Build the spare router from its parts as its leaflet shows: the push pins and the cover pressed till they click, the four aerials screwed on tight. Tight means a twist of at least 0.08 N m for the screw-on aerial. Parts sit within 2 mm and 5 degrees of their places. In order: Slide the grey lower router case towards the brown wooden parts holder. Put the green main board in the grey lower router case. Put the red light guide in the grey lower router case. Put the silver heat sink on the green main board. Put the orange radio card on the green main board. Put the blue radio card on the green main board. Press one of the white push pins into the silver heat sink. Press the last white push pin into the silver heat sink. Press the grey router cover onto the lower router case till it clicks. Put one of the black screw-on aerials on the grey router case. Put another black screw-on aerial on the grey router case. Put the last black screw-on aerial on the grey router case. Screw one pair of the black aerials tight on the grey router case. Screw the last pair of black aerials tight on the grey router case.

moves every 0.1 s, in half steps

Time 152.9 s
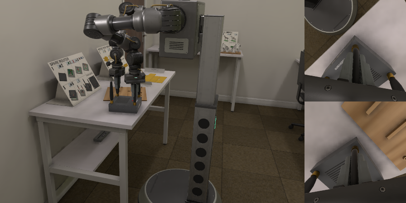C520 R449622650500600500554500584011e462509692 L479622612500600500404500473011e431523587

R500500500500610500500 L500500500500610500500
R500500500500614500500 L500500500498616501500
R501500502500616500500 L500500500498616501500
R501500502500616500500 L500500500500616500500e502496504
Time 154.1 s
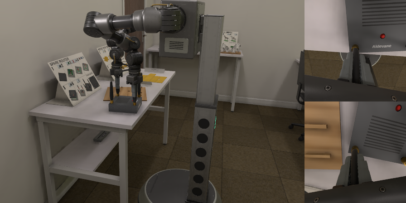C520 R449622650500600500522500402011e465526702 L479622612500600500549500587011e432522588

R501500497500616500500e501504502 L500500500501616502500
R501500497500616500500 L500500500501616502500
R503500496500616500500e497494495 L500502500500618500500
R503500496500616500500e499496498 L500502500500618500500
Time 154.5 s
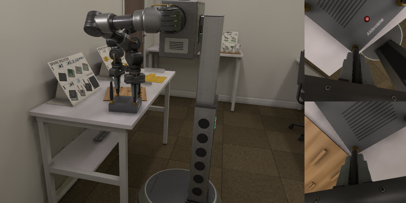C520 R449622650500600500447500415011e465528703 L479622611500600499596500527011e432521589

R503500496500616500500e499496498 L500502500502616499500
R503500496500616500500e499498498 L500502500502616499500
R502500495500616500500 L500502500502616499500
R502500495500616500500e498498496 L500502500502618499500e503496501
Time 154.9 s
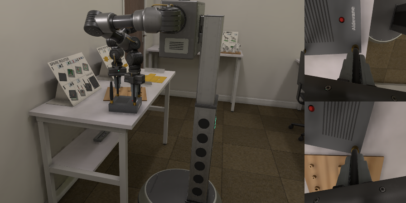C520 R449622651500600500402500478011e465528703 L479622611500600500587500451011e432520589

R502500495500616500500 L500502500502616499500
R502500495500616500500e499494498 L502502499500616500500
R500500496500616500500e500496500 L502502499500616500500
R500500496500616500500e500496500 L502502499502616499500
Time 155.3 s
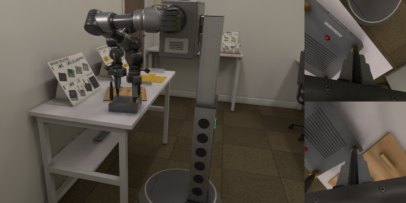C520 R449622650500600500415500553011e465527702 L479622611500600500528500404011e432519590

R500500496500618500500e500498500 L500502500502618499500
R501500497500618500500 L500502500500618500500
R501500497500616500500e504516503 L500502500500618500500
R501500497500608500500 L500502500500608500500
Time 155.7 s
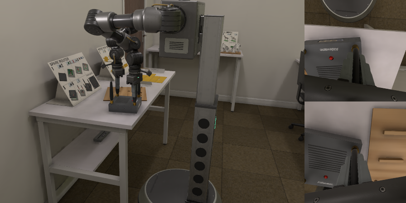C520 R449622650500600500477500597011e465529703 L479622611500600500451500413011e432519590

R499500498500572500500 L502502499500572500500
R500500500498534501500 L502502499500534500500
hold
hold
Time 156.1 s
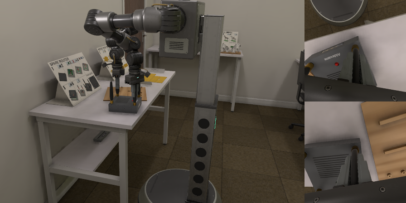C520 R449622650500600500501500600010e466531704 L479622611500600500432500427011e432519590

hold
R500500500500500500523 L500502500500498500523
hold
hold
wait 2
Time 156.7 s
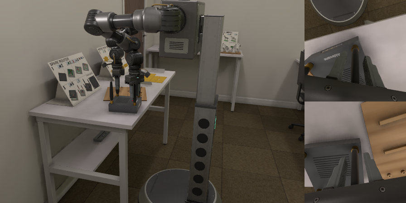C520 R449622650500600500501500600033e466531704 L479622611500600500433500426034e432519590

hold
R500500500500476500500 L502498499500476500500
R500500500500434500500 L502500499500434500500e502498504
R499500498500400500500 L500500500500400500500
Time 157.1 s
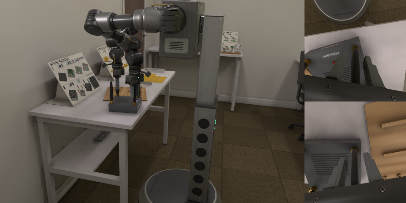C520 R449622650500600500483500599033e465530703 L479622611500600500447500415034e432519590

R500500500500384500500e492470488 L500500500500386500500
R502500499500382500500 L500500500500382500500
R500498500500384500500 L502500499500384500500
R502500499500384500500e493470486 L500500500500382500500e496502497
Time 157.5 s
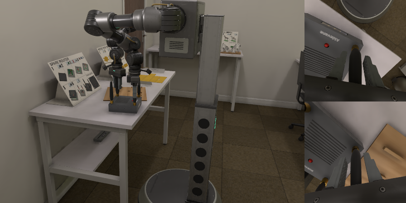C520 R449622650500600500419500558033e464525701 L479622611500600500521500402034e432520590

R500500500500384500500 L500500500500384500500
R500500500500382500500 L500500500500382500500
R500498500500384500500 L500500500500384500500e496500497
R500500500500382500500 L500500500500382500500
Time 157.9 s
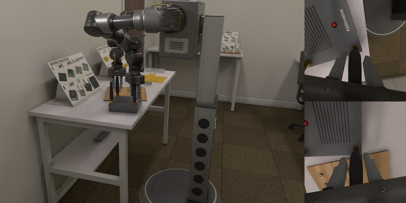C520 R449622650500600500401500484033e463519699 L479622611500600500584500446034e432521589

R500500500500382500500e497464484 L500498500500384500500
R500500500500384500500 L502498499500384500500
R500498500500384500500 L500500500500384500500
R502500499500384500500e499492498 L500500500500382500500e502502499
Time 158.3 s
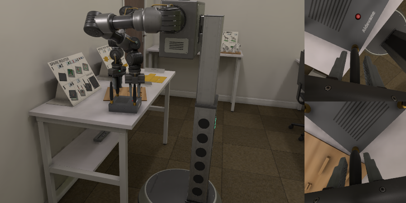C520 R449622650500600500442500419033e462513695 L479622611500600500598500521034e432521588

R502500499500384500500e501500502 L500500500500384500500
R501500502500406500466e501508506 L500500500500406500466
R500500500500450500500 L501500502500450500500
R499498498500484500500
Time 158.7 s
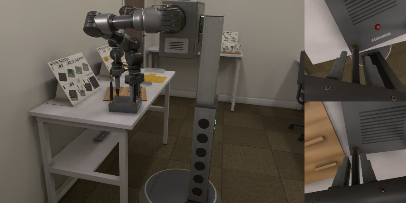C520 R449622650500600500499500400014e462514696 L479622612500600500568500573030e432521588

hold
L499500498500500500500
L500500500
R500500500500522500500 L500500500500512500500
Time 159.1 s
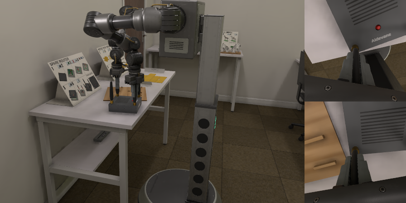C520 R449622650500600500500500400010e462514696 L479622611501600500567500574011e432521588

R500500500500562500500 L500500500501536502500
R500500500500594500500 L500500500501556502500
R500500500500606500500 L500500500500566500500
R500500500500608500500 L500500500500566500500
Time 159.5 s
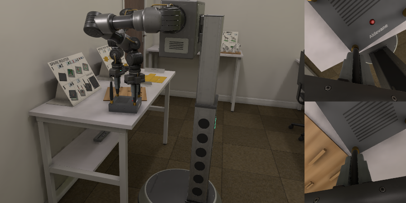C520 R449622650500600500450500414010e463518698 L479622611500600500587500549011e432522588

R500500500500608500500 L500500500500566500500e501492506
R500500500500608500500e504524509 L500500500500564500500
R500502500500608500500 L500500500500564500500
R500502500500608500500 L500500500501566502500
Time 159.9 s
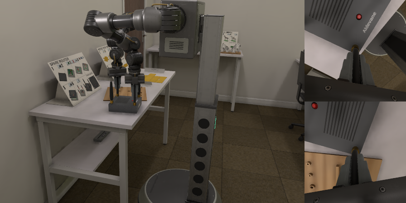C520 R449622650500600500405500469010e464523701 L479622611500600500600500508011e432520589

R502502499500608500500 L502500499500566500500
R503502501500588500500 L502500499500554500500
R502502499500550500500 L502500499500530500500
L503500501
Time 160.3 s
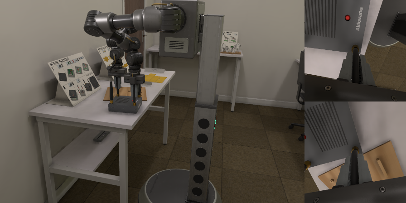C520 R450622650500600500403500523012e465528703 L479622611500600500597500475012e432520589

hold
hold
R496500497498504501522 L504500503502504499521
hold
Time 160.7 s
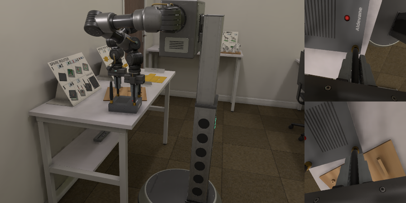C520 R449622650500600500403500524018e465528703 L479622611499600500597501474021e432520589

hold
hold
R502500499
hold
